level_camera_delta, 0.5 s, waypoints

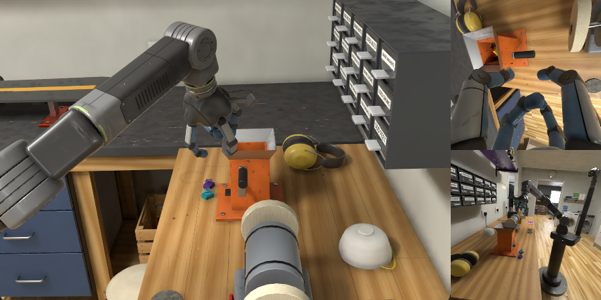R -37 438 927, 14 93 35, -78 32 -53, 59, tips 0 -37 146, 37 0 147, 0 37 146, 19 0 104. Camera 710, -2 44 90, 100 5 0

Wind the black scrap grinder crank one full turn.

done
